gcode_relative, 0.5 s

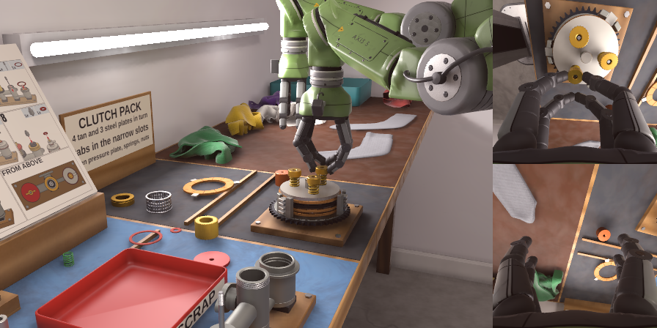R 455 -338 141, 1 0 -100, -12 99 0, 126, tips 18 -74 147, 18 74 147, -18 74 147, -18 -74 147. L 351 -98 104, 0 0 -100, 100 -9 0, 17, tips 18 17 146, 18 -17 146, -18 -5 143, -18 6 143. Base. Camera 247 833 391, 25 -92 -29, -96 -26 -1

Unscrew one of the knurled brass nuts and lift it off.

T2 G91 G1 X13.5 Y5.9 Z0.3 A0.2 B-0.2 C47.1 S3.7
T2 M100 (thumb) -0.3 13.2 5.2
T2 M100 (index) 0.0 -18.2 8.7
T2 M100 (middle) 0.0 -10.2 5.0
T2 M100 (ring) 0.0 10.0 4.4
